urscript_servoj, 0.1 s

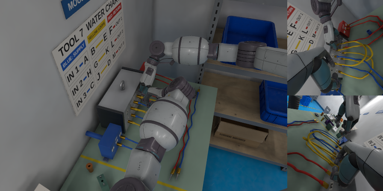R joints 61 42 -61 64 110 -70 -101, 745 -268 102, 23 16 -96, -23 97 10, 0, tips 27 43 133, 28 67 135, 9 55 79. L joints 68 15 -83 103 19 -88 45, 624 -130 167, 22 36 -91, -87 50 -1, 12, tips 24 -35 133, 26 -81 136, 9 -54 93. Torso joints 570. Base. Camera 299 428 961, 37 -58 -73, -85 -53 0
servoj([1.0664, 0.7323, -1.0602, 1.1227, 1.9220, -1.2264, -1.7712]) # right
rq_move(255) # right
set_thumb([0.027, 0.043, 0.133]) # right
set_index([0.028, 0.067, 0.135]) # right
set_middle([0.009, 0.055, 0.079]) # right
servoj([1.1789, 0.2670, -1.4553, 1.7901, 0.3375, -1.5441, 0.7890]) # left
rq_move(230) # left
set_thumb([0.024, -0.035, 0.133]) # left
set_index([0.026, -0.081, 0.136]) # left
set_middle([0.009, -0.054, 0.093]) # left
set_torso([0.570])
set_base([0.000, 0.000, 0.0000])

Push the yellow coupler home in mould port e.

servoj([1.0756, 0.7095, -1.0604, 1.0826, 1.9224, -1.2337, -1.7827]) # right
rq_move(245) # right
set_thumb([0.024, 0.038, 0.133]) # right
set_index([0.026, 0.078, 0.135]) # right
set_middle([0.009, 0.054, 0.091]) # right
servoj([1.1752, 0.2679, -1.4557, 1.7819, 0.3404, -1.5352, 0.7869]) # left
rq_move(229) # left
set_index([0.026, -0.082, 0.135]) # left
set_middle([0.009, -0.054, 0.092]) # left
set_base([0.000, 0.000, 0.0005])
